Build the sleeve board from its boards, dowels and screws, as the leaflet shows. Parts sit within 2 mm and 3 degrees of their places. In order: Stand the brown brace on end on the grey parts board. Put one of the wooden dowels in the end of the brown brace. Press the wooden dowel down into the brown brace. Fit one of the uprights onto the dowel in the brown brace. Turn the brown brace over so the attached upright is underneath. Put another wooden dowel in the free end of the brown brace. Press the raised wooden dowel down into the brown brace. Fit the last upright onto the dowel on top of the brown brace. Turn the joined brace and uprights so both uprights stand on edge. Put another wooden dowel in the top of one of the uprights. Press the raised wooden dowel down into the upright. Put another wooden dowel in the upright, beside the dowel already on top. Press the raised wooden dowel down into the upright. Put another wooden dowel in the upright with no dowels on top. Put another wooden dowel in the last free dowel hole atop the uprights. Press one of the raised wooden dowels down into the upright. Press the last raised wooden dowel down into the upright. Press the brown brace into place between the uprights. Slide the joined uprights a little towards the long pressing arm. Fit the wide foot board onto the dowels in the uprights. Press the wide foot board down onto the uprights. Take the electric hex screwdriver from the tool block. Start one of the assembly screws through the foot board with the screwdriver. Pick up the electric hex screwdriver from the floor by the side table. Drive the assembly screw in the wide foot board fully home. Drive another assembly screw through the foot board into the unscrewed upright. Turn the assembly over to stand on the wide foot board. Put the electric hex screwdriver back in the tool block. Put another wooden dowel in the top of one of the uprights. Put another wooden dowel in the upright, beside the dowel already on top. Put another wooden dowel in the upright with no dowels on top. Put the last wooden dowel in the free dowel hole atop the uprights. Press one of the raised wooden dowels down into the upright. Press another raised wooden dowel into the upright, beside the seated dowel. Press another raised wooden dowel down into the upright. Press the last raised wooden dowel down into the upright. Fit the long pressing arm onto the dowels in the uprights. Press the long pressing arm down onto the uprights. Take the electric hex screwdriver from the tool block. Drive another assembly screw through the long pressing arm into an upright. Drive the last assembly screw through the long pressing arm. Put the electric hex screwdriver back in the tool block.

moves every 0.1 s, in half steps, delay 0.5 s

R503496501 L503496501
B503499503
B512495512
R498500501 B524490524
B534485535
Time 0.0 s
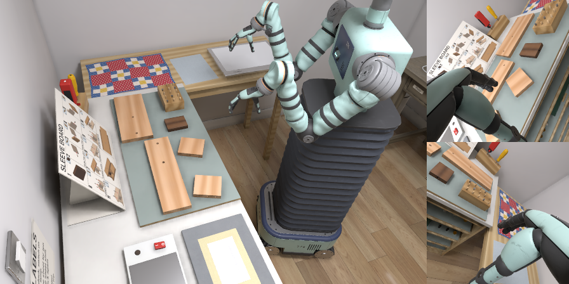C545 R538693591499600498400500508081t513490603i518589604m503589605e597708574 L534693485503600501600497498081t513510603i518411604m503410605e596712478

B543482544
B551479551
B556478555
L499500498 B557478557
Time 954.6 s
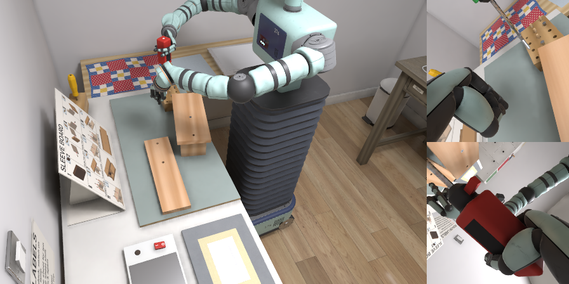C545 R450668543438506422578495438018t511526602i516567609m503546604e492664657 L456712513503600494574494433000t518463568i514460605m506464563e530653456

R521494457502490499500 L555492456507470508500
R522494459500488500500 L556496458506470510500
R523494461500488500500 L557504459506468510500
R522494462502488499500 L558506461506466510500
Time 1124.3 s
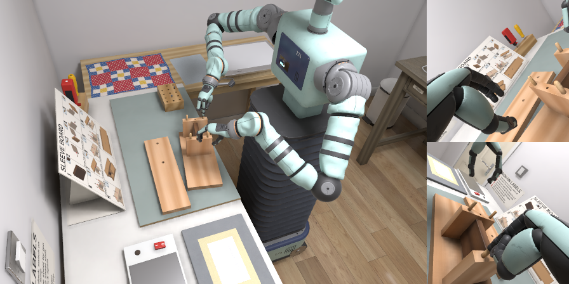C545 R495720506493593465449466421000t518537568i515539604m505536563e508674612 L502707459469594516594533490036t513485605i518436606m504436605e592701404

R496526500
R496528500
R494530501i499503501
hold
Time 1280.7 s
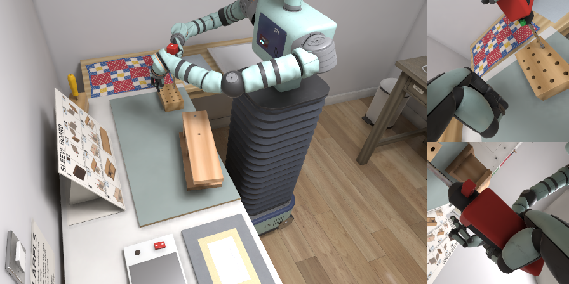C545 R454693570433508426574490433006t515533600i518554602m504549601e521689665 L449713538508599490561487421000t518463568i514460605m505463562e522667485

R503478498
R503478498
R503478498
R503476498
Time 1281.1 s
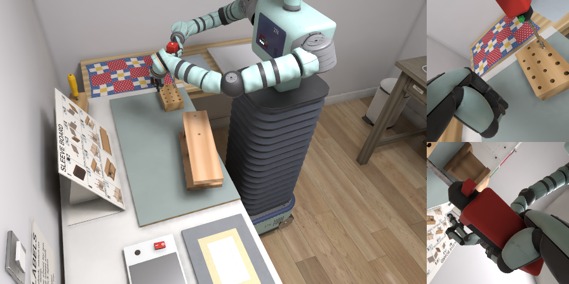C545 R454689570433507426574490433006t516533600i518554602m504549601e521687666 L449713538508599490561487421000t518463568i514460605m505463562e522667485

R503478498
R503478498
R504478500
R504478500
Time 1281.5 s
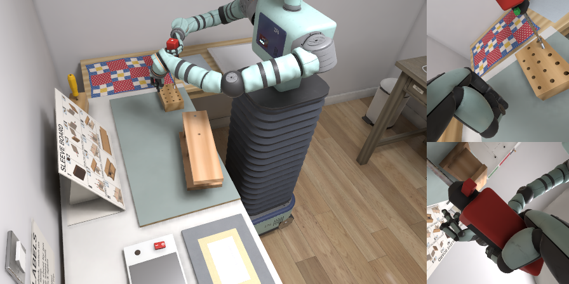C545 R454685569433507426574490433006t516533600i518554602m504549601e520686667 L449713538508599490561487421000t518463568i514460605m505463562e522667485

R503478498
R503478498t503527484m500498499
R503480498
R503484498
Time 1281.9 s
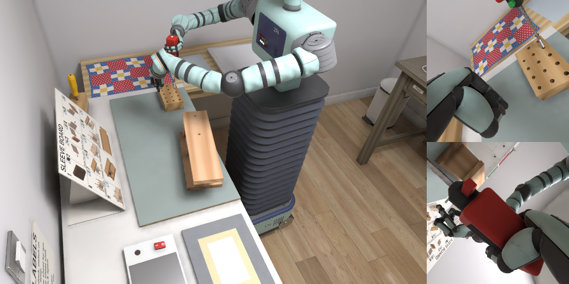C545 R454681569433507426574490433006t516533600i518554602m504549601e519684668 L449713538508599490561487421000t518463568i514460605m505463562e522667485

R503488498
hold
hold
R504494500
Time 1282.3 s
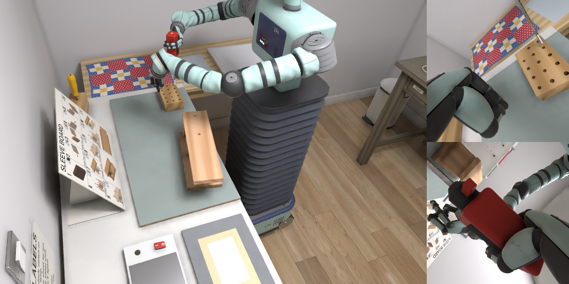C545 R454677569433507426574490433006t516533600i518554602m504549601e518681668 L449713538508599490561487421000t518463568i514460605m505463562e522667485

hold
hold
hold
R503494498 L505494497
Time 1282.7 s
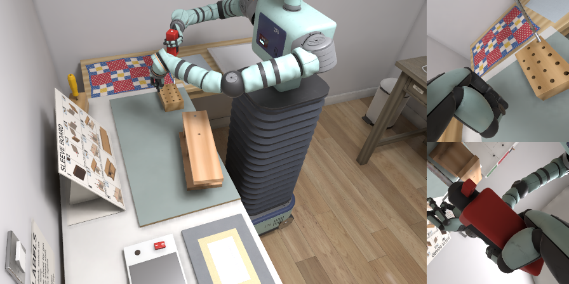C545 R454676569433507426574490433006t515533600i518554602m504549601e518681668 L449713538508599490561487421000t518463568i514460605m505463562e522667485

R503490498 L507492491501498502500
R502484496 L508488486501494502500
R503480494500498500500 L512484481503492501500
R504474491500496500500 L515480475504492502500
R505468488 L517478469503490505500
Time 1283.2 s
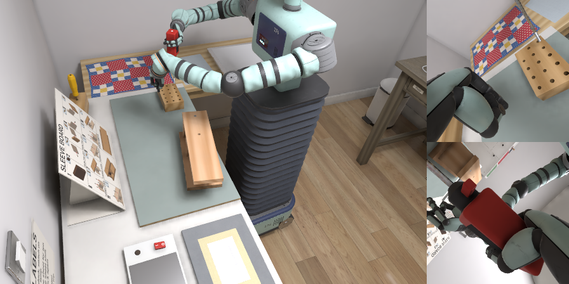C545 R454676569433507426574490433006t515533600i518554602m504549601e518681668 L449713538508599490561487421000t518463568i514460605m505463562e522667485

R506462487502496499500 L518476464503488505500
R508458486500496500500 L519472461502486503500
R510458482500494500500 L519474461502486503500
R510458478500494500500 L521476460503486505500
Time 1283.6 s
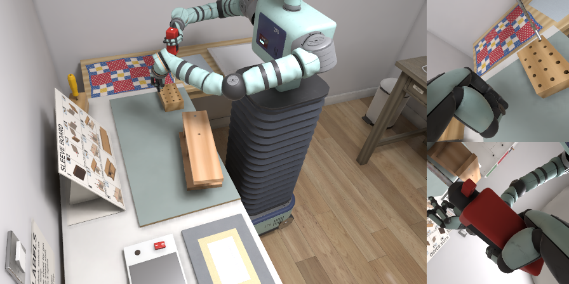C545 R454673568434507425574490434006t515533600i518554602m504549601e515679668 L451711534507599492564489424000t518463568i514460605m505463562e524668478

R512462470500494500500 L521476460503486505500
R514468461500492500500 L522478459505484504500
R517480458500492500500i499481494m500499500 L526484457505482504500
R520488456502492499500 L528490456503482505500
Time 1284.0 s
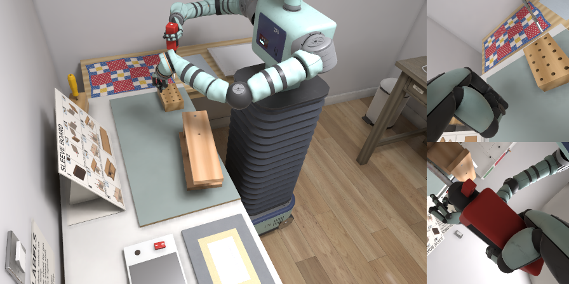C545 R455665565436507423576490436006t515533600i518554602m504549601e511674668 L454706527504600494572493431000t518463568i514460605m505463562e529668467

R522492455502490499500 L529496458504482507500
R519494454500492500500 L531498461504480507500
R519494454500492500500 L531500461504480507500
R522494455500492500500 L530500459504480507500
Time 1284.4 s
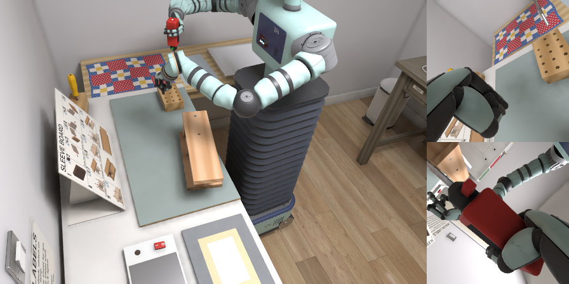C545 R458658557441507419580490441006t515533600i518554602m504549601e504671665 L458701517500600498581499441000t518463568i514460605m505463562e535669456

R520494456502492499500 L530500459503480505500
R519494457503492501500 L530498459503480505500
R520494456501492502500 L530498459504480507500
R520492456500492500500 L530502459504480507500
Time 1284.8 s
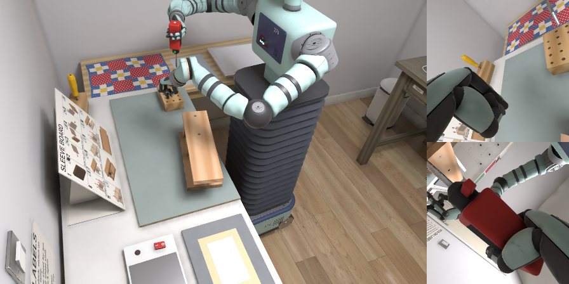C545 R462658546447507416584490446006t515533600i518554602m504549601e497671660 L464701508494600500589505454000t518463568i514460605m505463562e544671447

R520492456502490499500 L530502459504480507500
R519494457502490499500 L530500459504480507500
R519496457502492499500 L530502459504480507500
R521496457500492500500 L530502459504478507500
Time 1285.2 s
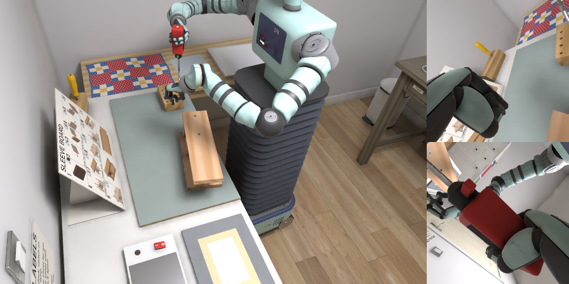C545 R465657537451507413586490451006t515533600i518554602m504549601e490670653 L469701500490599502594510467000t518463568i514460605m505463562e553674441

R520494458500492500500 L530502459504478507500
R519494457502492499500 L529502462504480507500
R520494456503492501500 L529502462504480507500
R519494457501492502500 L529502462504480507500
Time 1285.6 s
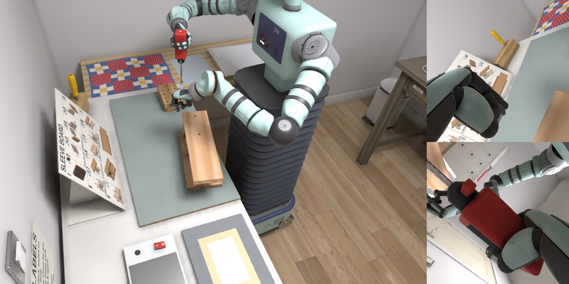C545 R469657527457507410590490457006t515533600i518554602m504549601e483670645 L475702490484599503597516483000t518463568i514460605m505463562e564677436

R519494457500492500500 L530502464504480507500
R519494457502492499500 L529500462501480506500
R517492458502492499500 L529502462501480506500
R517492458500492500500 L529502462504478507500
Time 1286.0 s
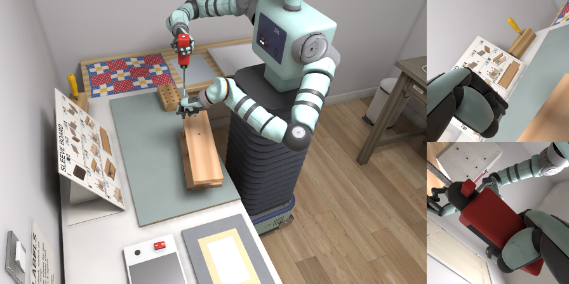C545 R473657517463507407592490462006t515533600i518554602m504549601e478669635 L480703482478597503598522500000t518463568i514460605m505463562e574680433

R520494458500492500500 L529500462504478507500
R521494457502492499500 L530502464504480507500e540500497
R520494458502492499500 L528512469503484505500
R518494459500492500500 L526520473500488504500
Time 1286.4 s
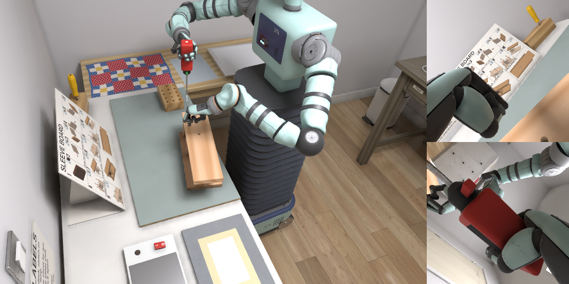C545 R477656506469507405594490468006t515533600i518554602m504549601e474669625 L486703473472596502595527515000t518463568i514460605m505463562e584682432

R518494459500494500500 L523528480500492504500
R518494459500494500500 L517530485501494502500
R518494459500492500500 L513526490
R518496459500492500500 L510520497
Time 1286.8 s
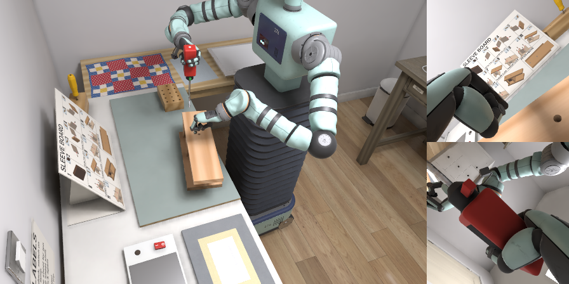C545 R481655496475507403596490475006t515533600i518554602m504549601e472669614 L492704464467594501590531531000t518463568i514460605m505463562e594683432

R520496458501492502500 L507512500
R518500459503492501500 L504506500
R517504462502492499500 L503502501
R515506466500494500500
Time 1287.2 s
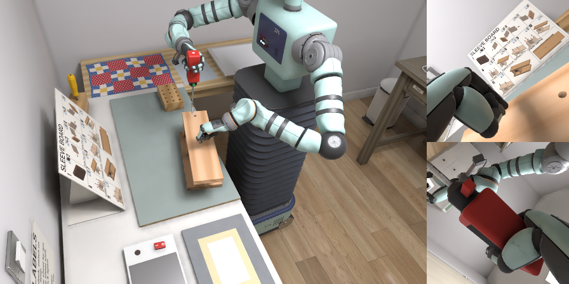C545 R485655485482507402598490481006t515533600i518554602m504549601e472670603 L496712459465594499587533536000t518463568i514460605m505463562e600685433

R512508472500494500500
R510508478
R507506484500498500500
R506506490500496500500
